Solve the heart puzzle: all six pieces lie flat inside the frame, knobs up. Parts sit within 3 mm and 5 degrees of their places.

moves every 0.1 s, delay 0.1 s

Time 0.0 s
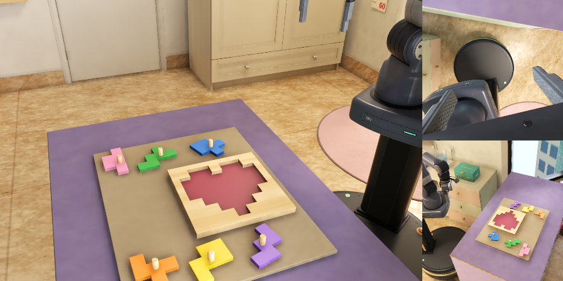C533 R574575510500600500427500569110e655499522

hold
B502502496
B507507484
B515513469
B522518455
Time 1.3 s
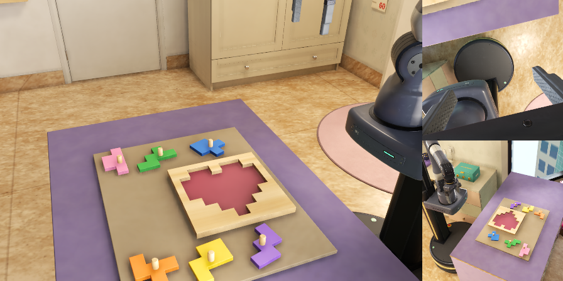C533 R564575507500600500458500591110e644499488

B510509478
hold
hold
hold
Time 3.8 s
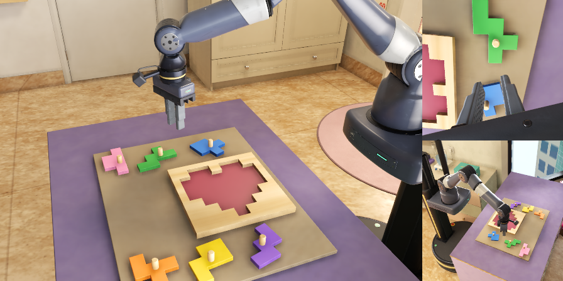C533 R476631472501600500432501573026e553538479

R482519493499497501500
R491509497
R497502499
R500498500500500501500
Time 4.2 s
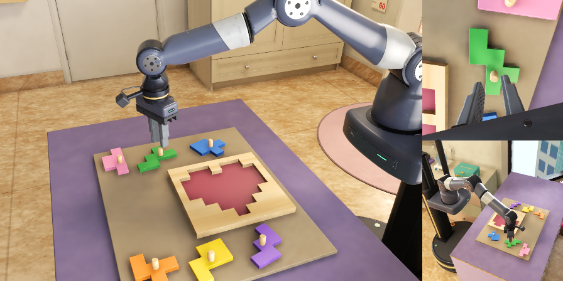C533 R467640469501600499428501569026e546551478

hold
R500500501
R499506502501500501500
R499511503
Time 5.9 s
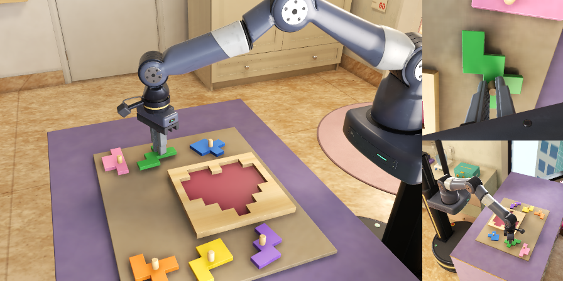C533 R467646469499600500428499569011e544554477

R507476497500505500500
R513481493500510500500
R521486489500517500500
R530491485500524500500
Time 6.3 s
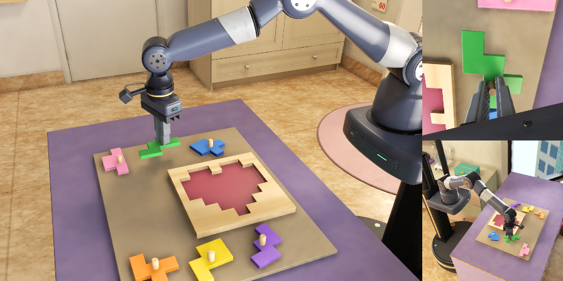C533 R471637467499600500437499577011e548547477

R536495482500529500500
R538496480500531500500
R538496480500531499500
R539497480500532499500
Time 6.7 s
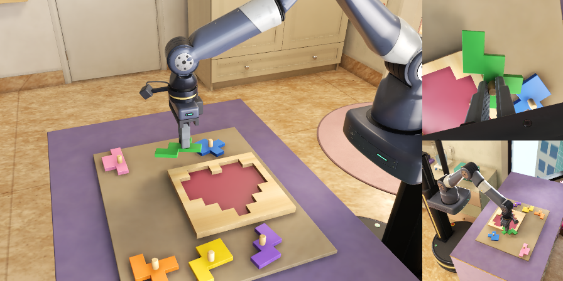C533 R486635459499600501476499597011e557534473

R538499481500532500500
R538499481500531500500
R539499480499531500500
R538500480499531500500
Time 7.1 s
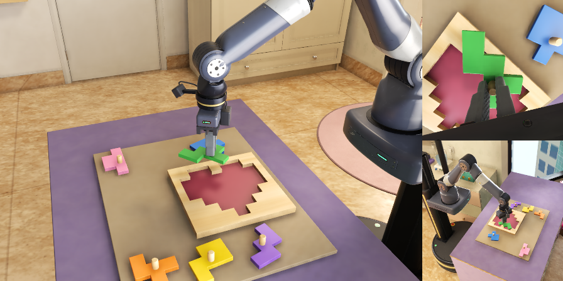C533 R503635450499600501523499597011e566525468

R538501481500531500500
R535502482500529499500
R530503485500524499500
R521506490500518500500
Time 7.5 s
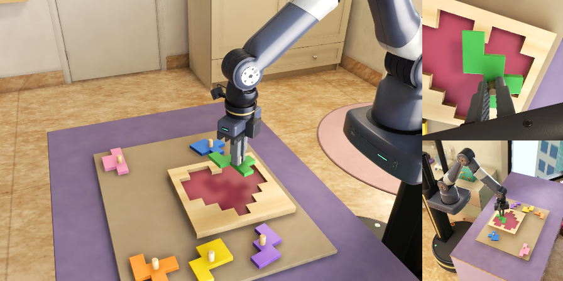C533 R518636441500600501563499578011e574519464

R514509494500511500500
R507512497499505500500
R503514499499502500500
R501511501500501500500
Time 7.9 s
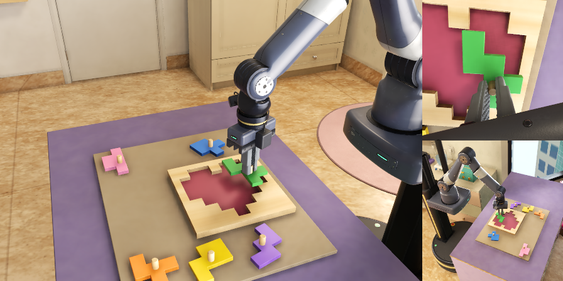C533 R523641439500600501574499568011e575519462

R501506501
hold
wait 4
R500498501
hold
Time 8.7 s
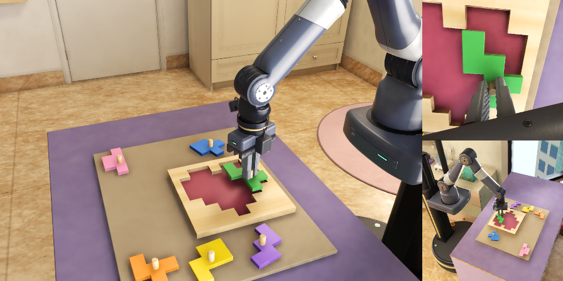C533 R524643439500600501574499567011e574520461

R501499502
hold
hold
hold
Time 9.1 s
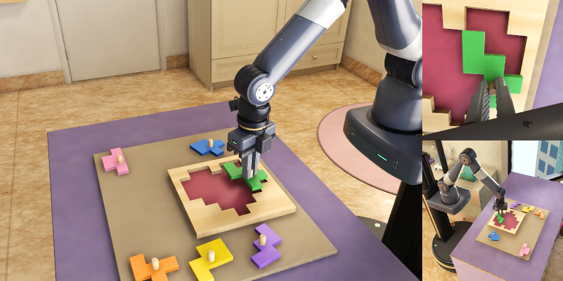C533 R524643439500600501574499567011e574520461

R500500499500501500500
R499501499500502500500
R500503500
R500504500
R500505500
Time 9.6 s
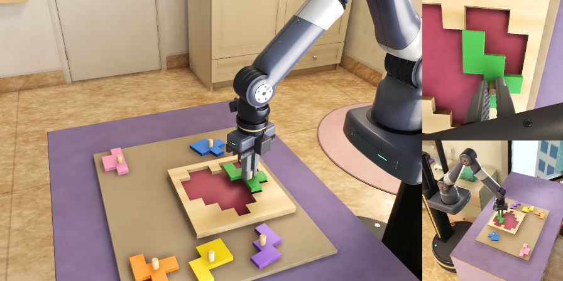C533 R523644439501600501575499566011e573521461

R501505500
R502505501500501501500
R501504501
R501503501
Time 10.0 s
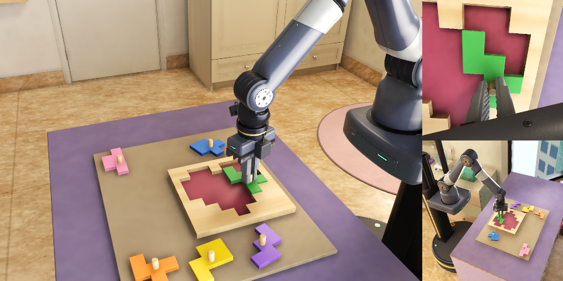C533 R523646438500600501575499566011e572522460

hold
R501499501
hold
hold
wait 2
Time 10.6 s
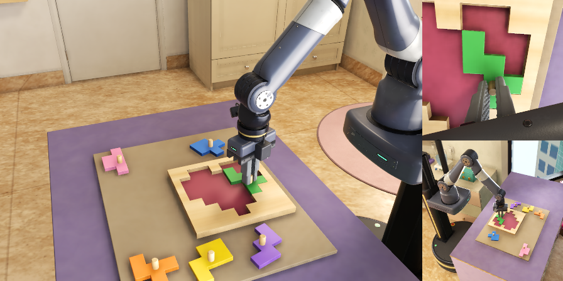C533 R524647438500600501576499565011e572522460

hold
R500500501500500500515
hold
hold
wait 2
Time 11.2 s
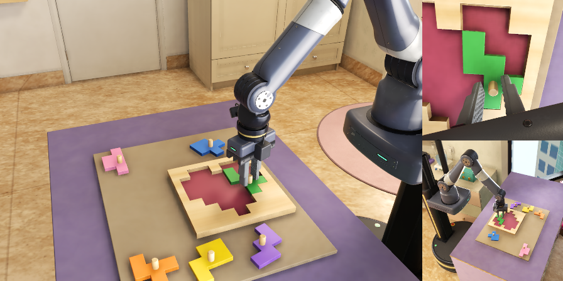C533 R523647439500600501576499565026e571523460

R501492500
R501483500
R502481492
R502483481499500500500
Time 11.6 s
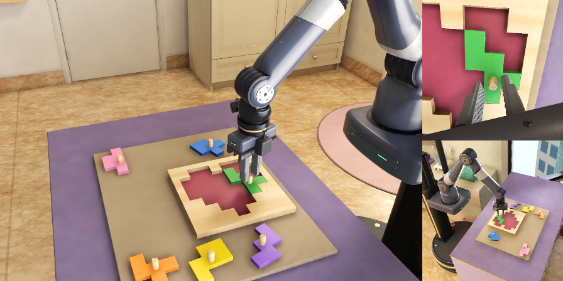C533 R524643438500600501576499565026e573521461

R503488470
R503492463500499500500
R503496458
R503499456499499500500
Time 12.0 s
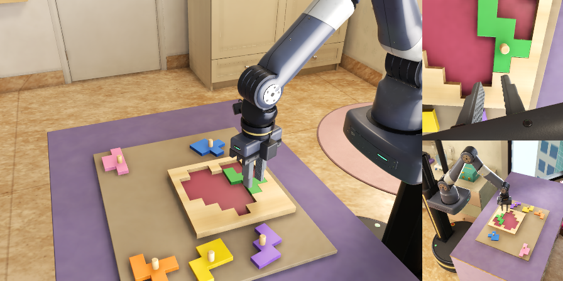C533 R524638424500600501575499566026e576520456

R503501457
R503502457499499500500
R504505459499498500500
R504508462
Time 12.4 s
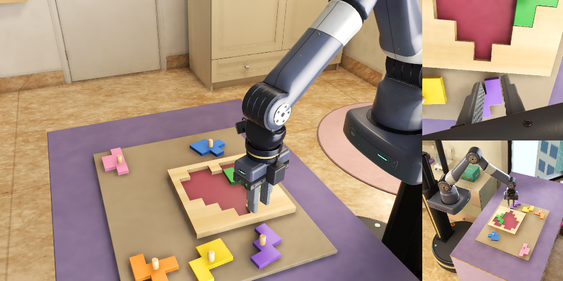C533 R525639404500600500574500567026e576526446

R504509469
R502507478
R501503488
R501500497
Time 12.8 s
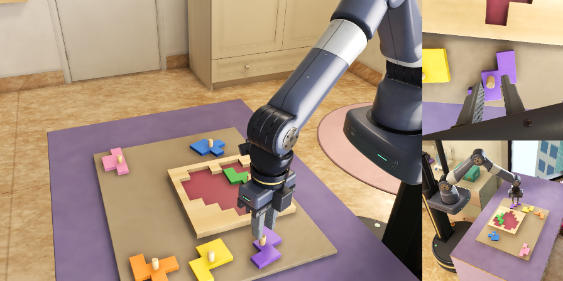C533 R526643392500600500574500568026e576532438

hold
hold
R500507501500499500500
R499514501
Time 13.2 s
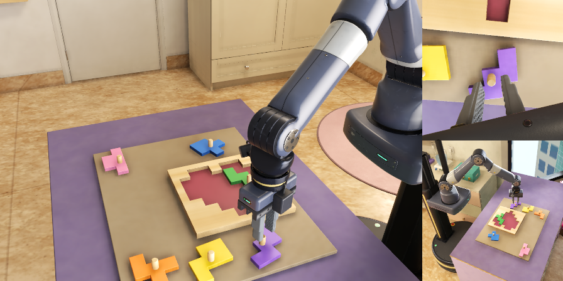C533 R527643391500600500574500568026e576533437

R499514501
R500508501499499500474
R501504501
hold
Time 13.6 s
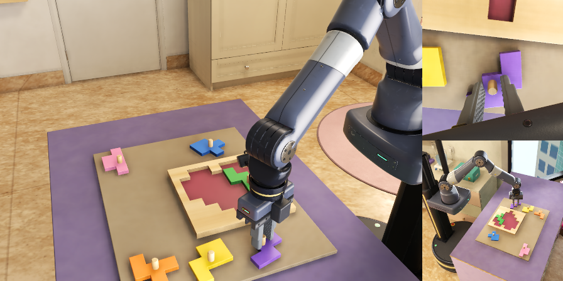C533 R526649391500600500573500569020e574536436

hold
hold
hold
R500497501
R500489501
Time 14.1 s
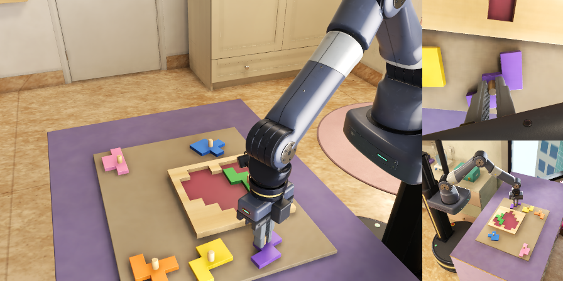C533 R526649391500600500572500569011e574536436

R501481502
R501477505500498500500
R500476509500496500500
R498481518500490500500
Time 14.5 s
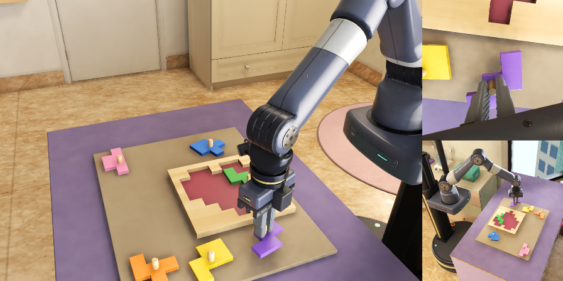C533 R526642392500600499572500570011e576532438

R497487528500483500500
R495491538500477500500
R494493544500472500500
R494496547500471500500
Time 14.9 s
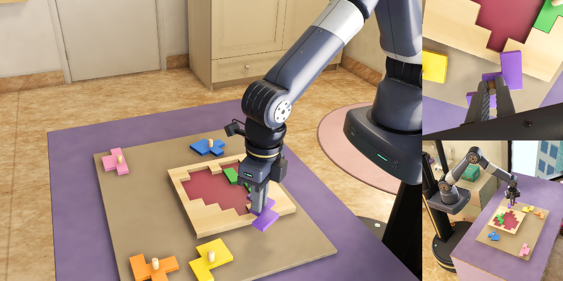C533 R525636403500600499553501585011e577526445

R494498547501470500500
R494498547501470500500
R494499548500470500500
R494500547500471500500
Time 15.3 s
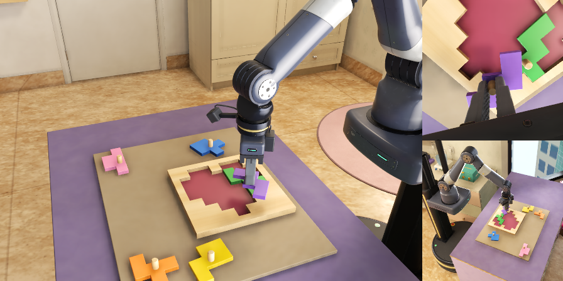C533 R522635426500600499505501600011e576520456

R494501546500471500500
R495502542501473500500
R496504536501477500500
R497506526500483501500
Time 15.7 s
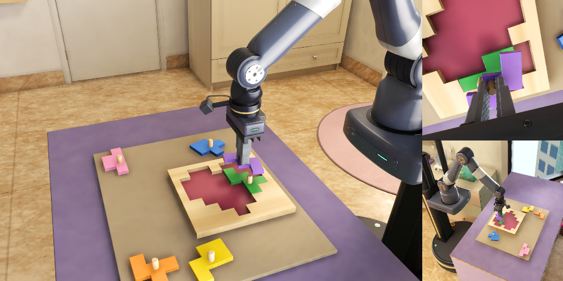C533 R519636445501600500464501593011e575518465

R498509517500489500500
R499513508500495500500
R500515503500498500500
R500511502
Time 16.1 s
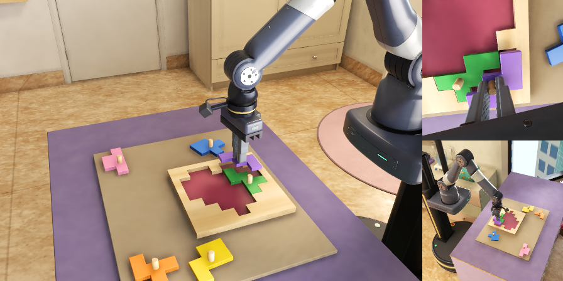C533 R518641451501600500451501587011e572519468

R500505501
hold
R501500501
hold
hold
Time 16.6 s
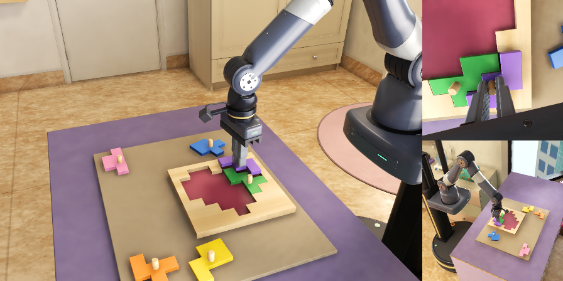C533 R518643451501600500451501587011e571521468

R501499500
R502500500
R503500500500499500500
R502502500
R501504500
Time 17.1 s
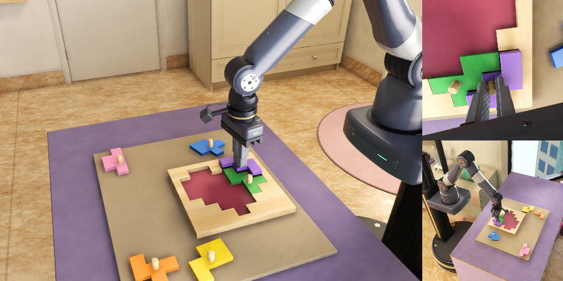C533 R519644451501600500450501587011e571521468

R500505501
R500505501
R500504501
R501504501
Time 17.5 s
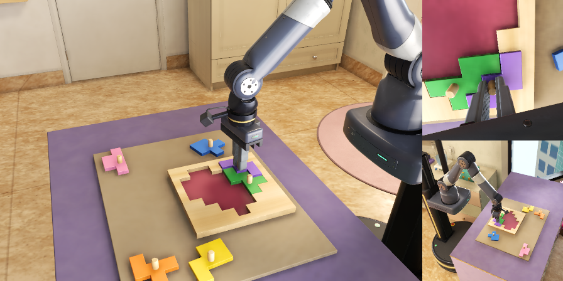C533 R519646451501600500450501587011e569522468

R501503501
hold
hold
R501500500500500500514
hold
